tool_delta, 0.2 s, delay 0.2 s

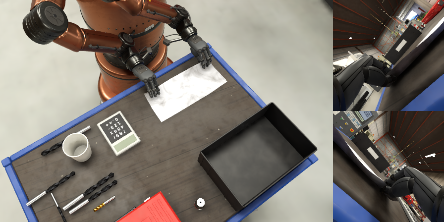R -39 908 521, 38 75 -55, 42 -67 -61, 0, tips 13 29 105, 18 41 105, 3 40 106, -11 39 102. L 140 908 640, 38 75 -55, -41 67 62, 0, tips 12 -30 105, 18 -41 105, 2 -42 106, -10 -38 102. Camera 930, 0 90 44, 100 0 0

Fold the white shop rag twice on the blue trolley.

R500500500500500500503t500498498i500513501m500514500r499517501 L500500500500500500500t506460474i497524485m503512493r500499500
